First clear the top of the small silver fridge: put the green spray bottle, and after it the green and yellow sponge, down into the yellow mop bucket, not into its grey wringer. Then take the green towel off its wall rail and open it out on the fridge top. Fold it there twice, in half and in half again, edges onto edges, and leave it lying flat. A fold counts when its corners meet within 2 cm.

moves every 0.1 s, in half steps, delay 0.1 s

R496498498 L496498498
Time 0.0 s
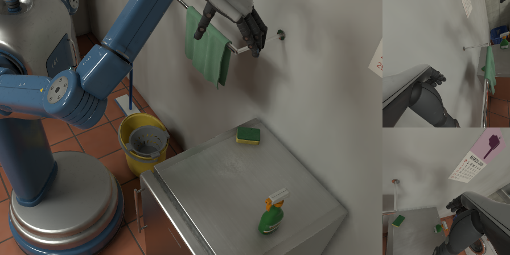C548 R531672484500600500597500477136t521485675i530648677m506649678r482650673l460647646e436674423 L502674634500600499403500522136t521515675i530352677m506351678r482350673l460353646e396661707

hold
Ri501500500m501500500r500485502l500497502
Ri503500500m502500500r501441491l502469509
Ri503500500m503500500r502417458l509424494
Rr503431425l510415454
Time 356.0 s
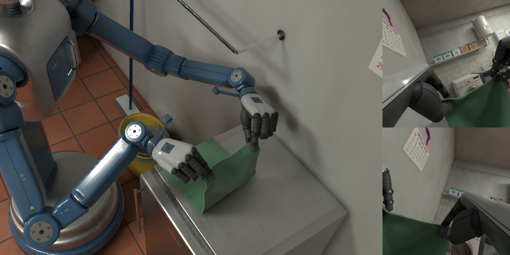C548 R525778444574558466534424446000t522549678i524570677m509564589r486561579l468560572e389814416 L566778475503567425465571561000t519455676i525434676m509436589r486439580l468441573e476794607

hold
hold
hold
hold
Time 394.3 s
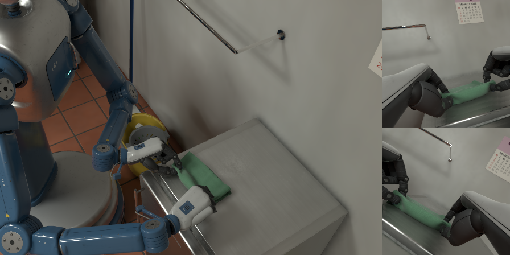C548 R525822446544577547559436549000t523556674i523582677m510564589r486561580l469559572e375810405 L498822481574566487437560451000t525442674i523419677m510436589r486439580l469441572e436828585

hold
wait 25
R510480510503498498500 L510482510502502496500e499504508
R522464516506498495500 L521464522505506489500e495508521
R532450524511496495500 L531452529507508485500
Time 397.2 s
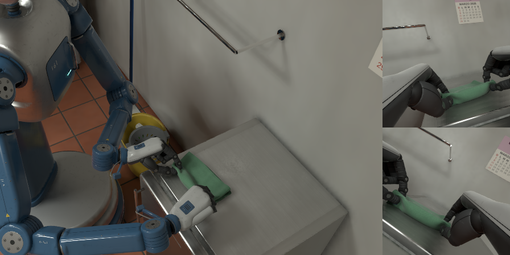C548 R525821447544576548559436549000t523556674i523582677m510564589r486561580l469559572e376810406 L498821481574566487437561452000t525442674i523419677m510436589r486439580l469441572e436828585

R534446527513496493500 L535448534507510483500
R538440529515496489500e551502523 L537442535507510483500
R538442529513496491500e551500523 L537442535507510483500
R537442527514496492500 L537442535507510483500
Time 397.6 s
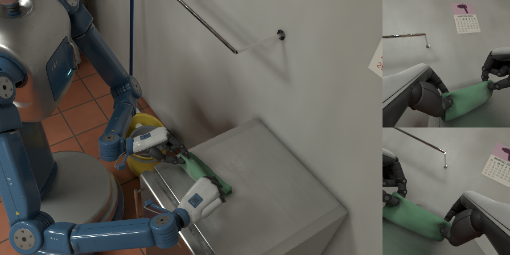C548 R532811451545571554555430545000t523556674i523582677m510564589r486561580l469559572e385810409 L505812487579560486440568458000t525442674i523419677m510436589r486439580l469441572e440827594

R538444529514498492500 L539446536507508483500
R545452534511498492500 L544454540505508486500t499480492e540474552
R549462541508498494500 L549464541503506490500e539474554
R554474545 L556476546503504493500i504524490e531476554
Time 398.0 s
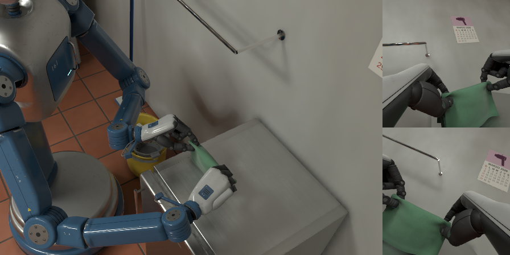C548 R542799458547562562550423539000t523557674i523583677m510564589r486561580l469559572e395810414 L514799494584551483446577466000t525442674i523419677m510436589r486439580l469441572e449822604

R556484546 L557484548e524482550
R557488548 L558488549e520482548
R558490549 L558490549e518482546
R558490547 L558490549e517480544
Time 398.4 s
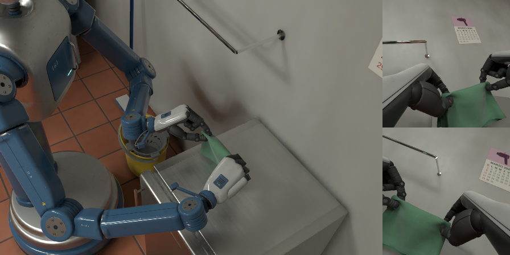C548 R553796467547560564549421538000t523557674i523583677m510564589r486561580l469559572e407808421 L526796503585550482447579469000t526442674i524419677m510436589r486439580l469441572e454818615

R556490546 L557490548e518480542
R546490540 L546490540e515482534
R535492531 L535492531
R519494516 L517496517
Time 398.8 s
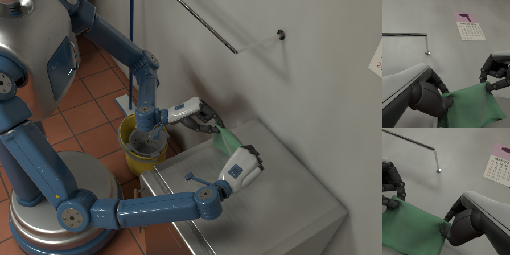C548 R565794476547560564549421538000t523557674i523583677m510564589r486561580l469559572e418805427 L538794512585549482447579468000t526442674i524419677m510436589r486439580l469441572e457814624

L505496506
hold
hold
hold
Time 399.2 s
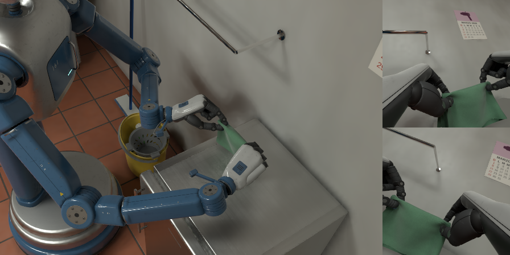C548 R568794478548560564549421538000t523557674i523583677m510564589r486561580l469559572e420804429 L541794514585549482448579468000t526442674i524419677m510436589r486439580l469441572e458814626

R498498504
hold
hold
L497498502
